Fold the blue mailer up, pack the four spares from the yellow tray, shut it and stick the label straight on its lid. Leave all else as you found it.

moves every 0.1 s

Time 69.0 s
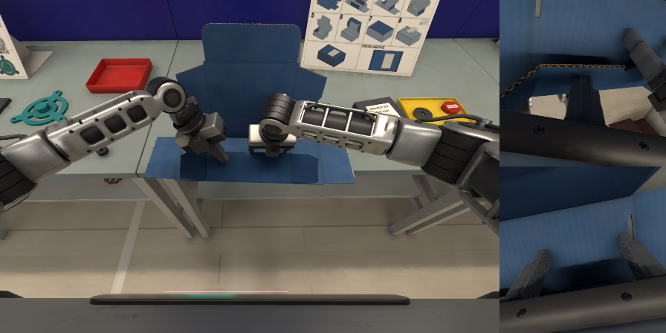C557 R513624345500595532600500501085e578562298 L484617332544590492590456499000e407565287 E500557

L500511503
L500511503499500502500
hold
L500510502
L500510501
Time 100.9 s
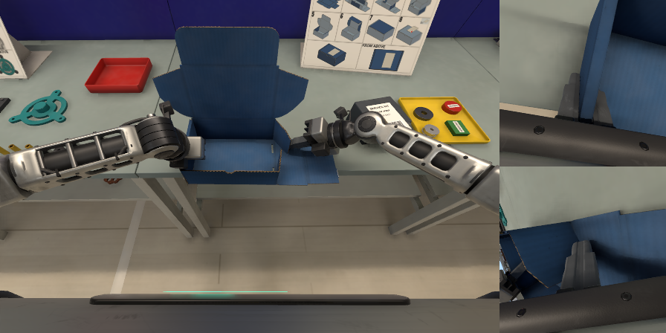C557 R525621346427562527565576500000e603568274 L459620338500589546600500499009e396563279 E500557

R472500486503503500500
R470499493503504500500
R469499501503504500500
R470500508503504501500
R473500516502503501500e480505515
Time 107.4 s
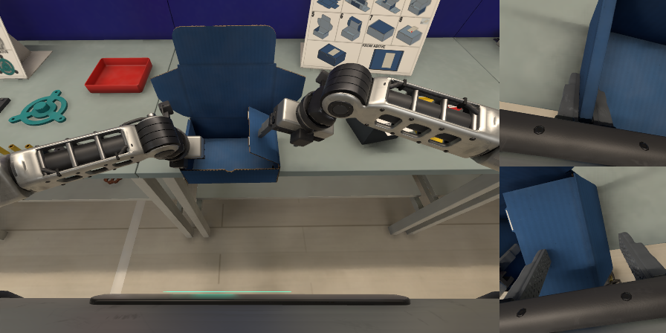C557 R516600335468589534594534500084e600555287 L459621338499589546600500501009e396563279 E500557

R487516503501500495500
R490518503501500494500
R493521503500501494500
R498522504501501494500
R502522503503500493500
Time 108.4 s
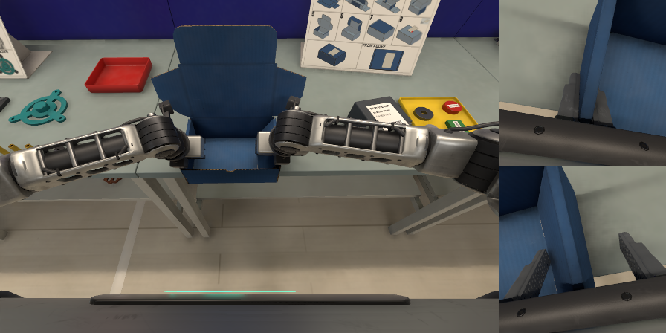C557 R517618339498589546600502500085e587562293 L459620338499589546600500501009e396563279 E500557

R504501501
hold
R501500501500500500500
R500500501500500500460
R500501501500500500460
R499501500500500500460
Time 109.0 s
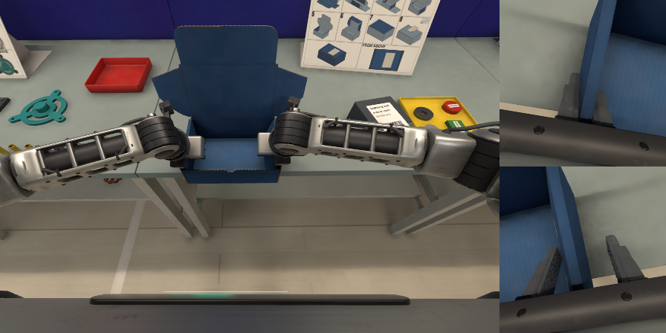C557 R518618339500588547600500500045e587562293 L460620338500589546600500501009e396563279 E500557

R498501499500500500460
R500502500500500499464
hold
R499503500500500499500
hold
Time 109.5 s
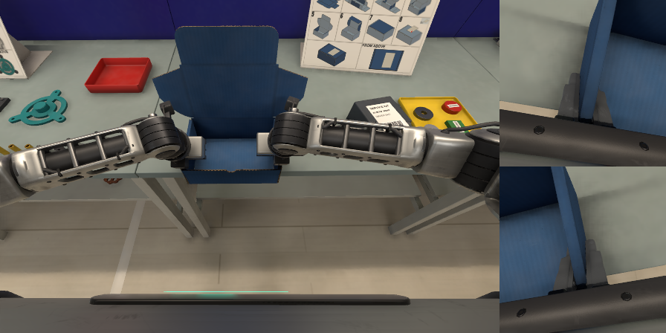C557 R517618339500588547600500500009e586562293 L460620338500589546600500501009e396564279 E500557

hold
R499503500500500500508
hold
R499505499
R499507499
R499511499
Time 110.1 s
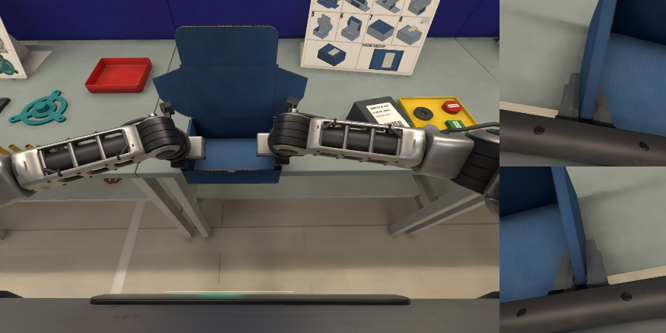C557 R517618339500588547600500501010e586562293 L460620338500589546600500501009e396564279 E500557

R499514499
R499514499 L498503500
R499514499
hold
R500512499500500500508
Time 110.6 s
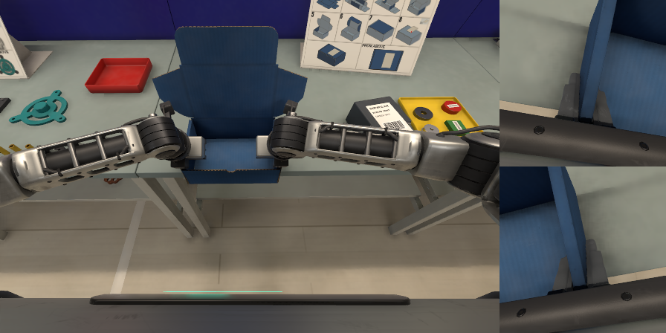C557 R517620339500588547600500500010e585563293 L460620338500589546600500501009e396564279 E500557

hold
hold
hold
hold
R505495501500500500490 L505491504500500500490
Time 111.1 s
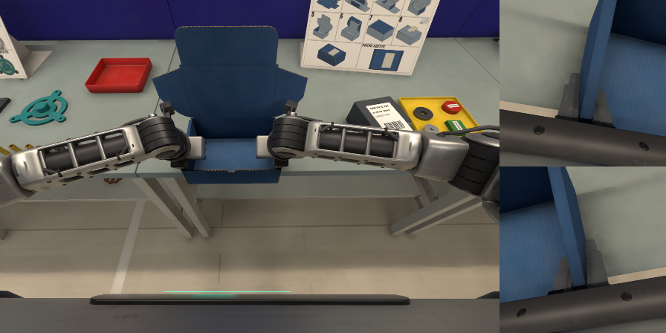C557 R517620339500589546600500501010e586563293 L460620338499589546600500501009e397564279 E500557

R512481504 L513479507
R523473509e521481498 L522474510500500500500
R529476510501500500500e524480496 L526479510500501500500
R520487507 L517489508
hold
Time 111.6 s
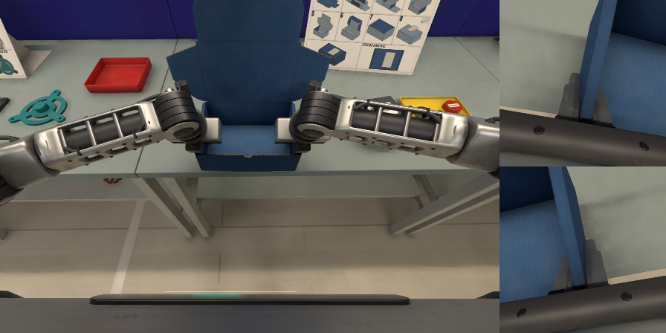C557 R527610342500589547600500500009e595556291 L470610342500588547600500500009e404563286 E500557

R501499501
hold
B501500499
B506500490
B516500474
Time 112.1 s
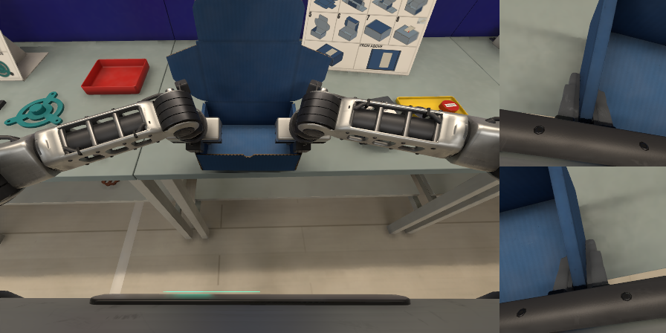C557 R528610343500588547600500500009e594556292 L470610343500588547600500500009e404563285 E500557

R502501501500500500500 L499502501 B527499457
B536498445
R502501501 B540498439
L498501500 B539498439
R501500500 B533498446
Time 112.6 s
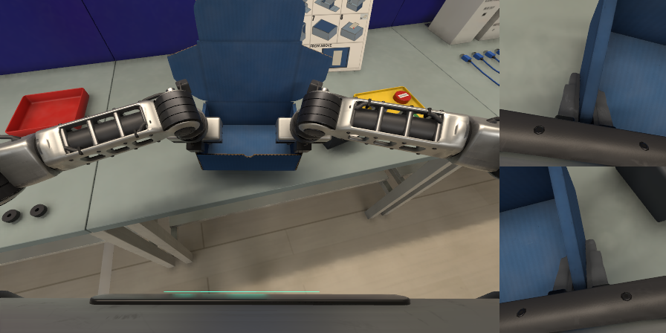C557 R528610342500589546600500500009e594556291 L471610342500588547600500499009e403563282 E500557

B525499458
B515499475
B507500495
R499499500 L496501498 B508500515
L495501499 B517501532
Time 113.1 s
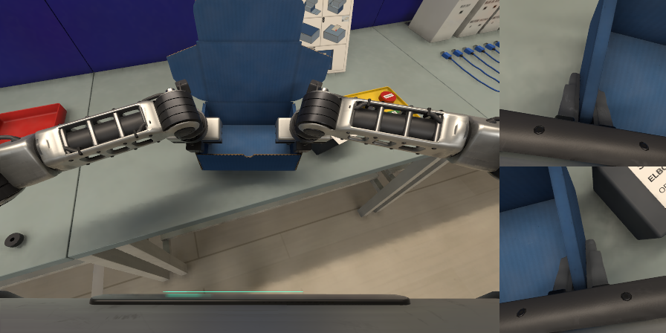C557 R528610343500588547600500500009e596556290 L470610343500588547600500500009e405563288 E500557

R499501502 B528501547
B536502557
L496502500 B539502562
R500500501 B538502561
B533501555
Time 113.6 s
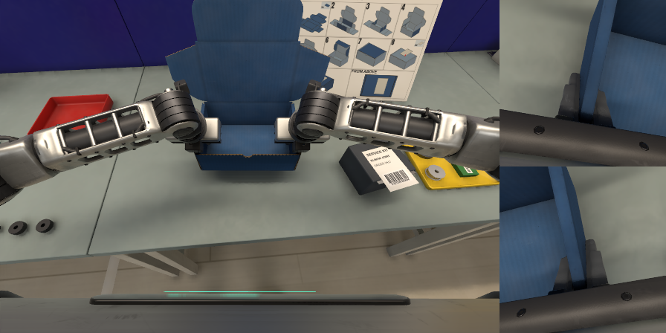C557 R527610342500589546600500500009e596556287 L470610342500588547600500500009e405563286 E500557

B525501542
L499500499 B515501526
R502499499
R503499499
L499500499
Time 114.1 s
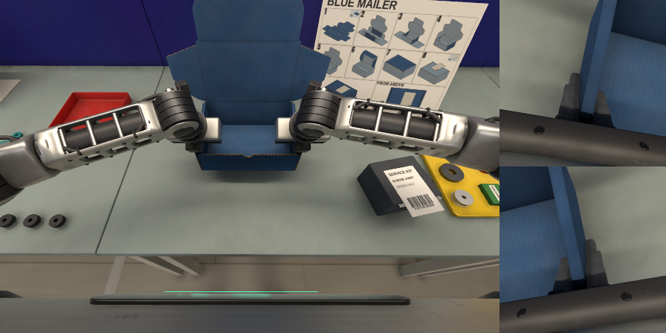C557 R528610342500588547600500500009e595556292 L470610342500588547600500500009e404563287 E500557

hold
hold
hold
R500511499 L500511499500500500500
R500522500 L500522499
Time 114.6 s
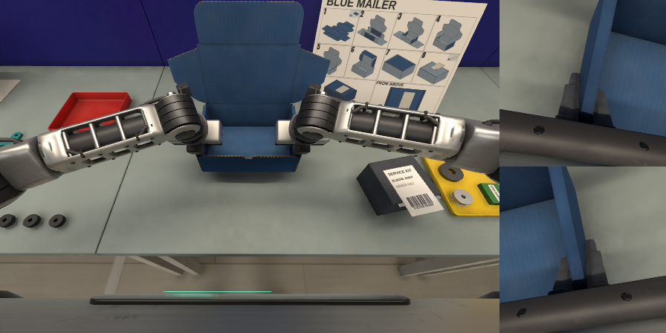C557 R528612342500588547600500500009e595557291 L470612342500588547600500500009e405564286 E500557

R500523500 L500522499
R500516500 L499516499
R500510500 L499510499
R500506500 L500506500
hold
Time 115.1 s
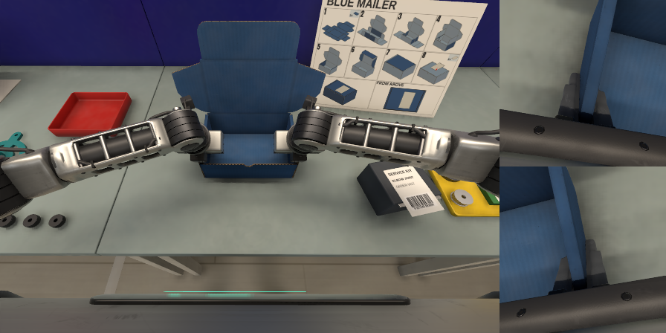C557 R528620342500588547600500500009e594560290 L470620342500588547600500500009e406567284 E500557

R500501500
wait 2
R500501500500500500540 L500500500500500500526
R500501500500500500540
R500500500501500500540
R500501500501500500516
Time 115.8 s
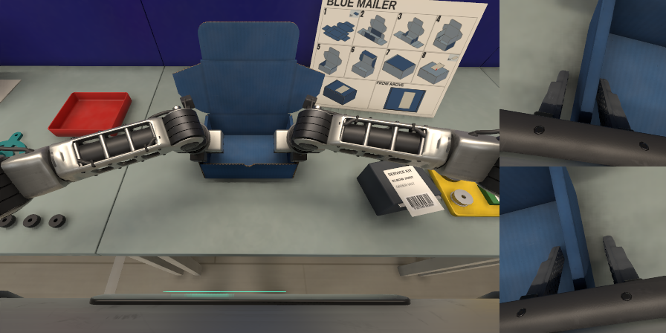C557 R528620343500589546600500500058e594560290 L470620342500589546600500500035e406567285 E500557

hold
hold
R499492496499500500500 L499491497499500500500
R499475490496500500500 L499474490496500500500
R502458487494500500500e508480506 L497458486494500500500
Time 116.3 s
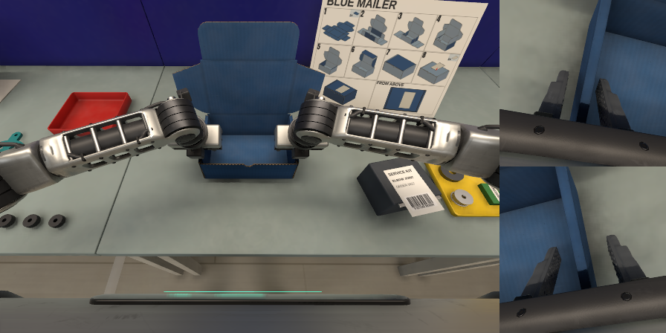C557 R528612340500590543600500500058e594558290 L470612339500591542600500500035e404565285 E500557

R507450485493500500500e511474506 L494451485493501499500
R520455486493500500500 L483455485492501496500
R539468488493500500500 L465467483490501493500e464475482
R552481489494500500500 L453478482489501491500
R557491489495500500500 L449483483489501490500
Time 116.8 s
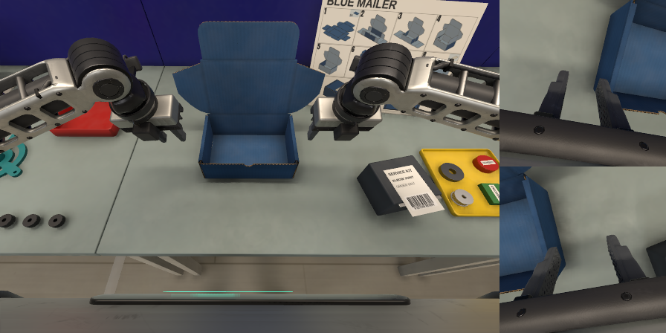C557 R546594333500595532600500500058e608546284 L453593330512596526599488499035e389553279 E500557

R559498489496500500500 L460488488491500492500
R558503490497501500500 L481495495496500496500
R558505490
R558504489498501499500
R558504486497500499500
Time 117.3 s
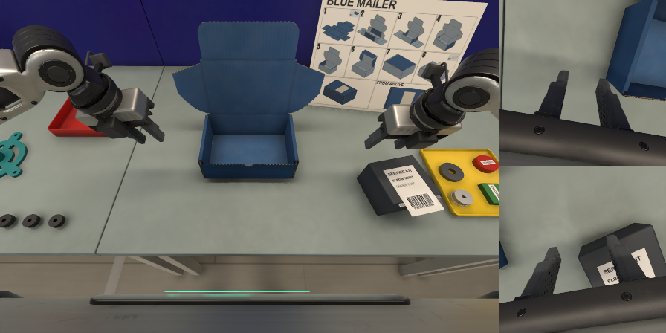C557 R575596327500596528600500499058e625537260 L446591328517596521598483499035e381548270 E500557

R557504485497500500500 L499500500
R557504486498501500500
R557504487498501500500
R558504488498500500500
R558504488498500500500
